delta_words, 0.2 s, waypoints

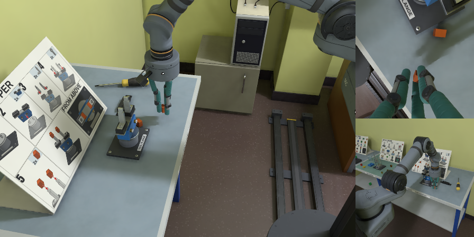R -49 685 819, 0 100 0, -100 0 -6, 17. Base. Camera 733, 0 67 75, 100 1 0

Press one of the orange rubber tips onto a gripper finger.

R near 1 tipaway 0 close 10 B500500500
